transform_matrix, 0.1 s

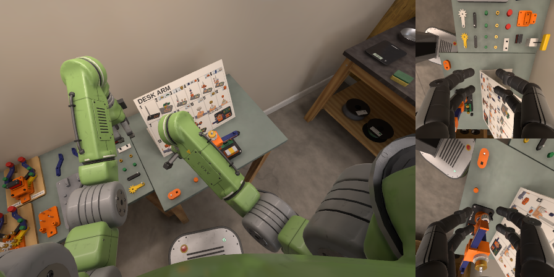R 407 -5 195, 12 -7 -99, 74 67 5, 42, tips 19 -29 147, 18 29 146, -18 29 146, -18 -29 146. L 515 204 273, 0 -1 -100, 95 32 0, 37, tips 19 27 146, 18 -26 146, -18 -26 146, -18 26 146. Base. Camera 98 -11 869, 48 -9 -87, -19 -98 0
right matrix: -0.658 0.743 0.123 0.407 0.741 0.668 -0.065 -0.005 -0.131 0.049 -0.990 0.195; gripper: 0.042; thumb: 0.019 -0.029 0.147; index: 0.018 0.029 0.146; middle: -0.018 0.029 0.146; ring: -0.018 -0.029 0.146
left matrix: -0.319 0.948 0.004 0.515 0.948 0.319 -0.007 0.204 -0.008 0.002 -1.000 0.273; gripper: 0.037; thumb: 0.019 0.027 0.146; index: 0.018 -0.026 0.146; middle: -0.018 -0.026 0.146; ring: -0.018 0.026 0.146
base: 0.000 0.000 0.000

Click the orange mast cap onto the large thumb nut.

right matrix: -0.716 0.680 0.155 0.397 0.673 0.732 -0.102 -0.006 -0.183 0.031 -0.983 0.144; thumb: 0.019 -0.029 0.146; index: 0.018 0.029 0.147; ring: -0.018 -0.029 0.147
left matrix: -0.320 0.948 0.005 0.515 0.948 0.320 -0.004 0.204 -0.005 0.004 -1.000 0.273; thumb: 0.018 0.027 0.146
